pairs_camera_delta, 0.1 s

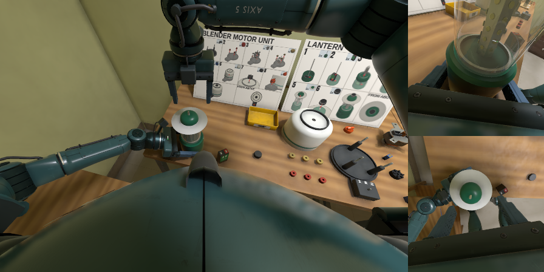R -34 -105 432, 1 58 82, 100 -1 0, 81. L -44 28 623, 91 8 41, 19 80 -56, 90. Base. Head 0 55. Camera 550, 0 -57 -82

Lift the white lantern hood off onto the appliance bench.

R: position x=-13 y=+6 z=+10 rotation rx=+0.2 ry=-0.2 rz=+0.1 | L: position x=+0 y=+0 z=+0 rotation rx=+0.0 ry=+0.1 rz=+0.0 grip=-10
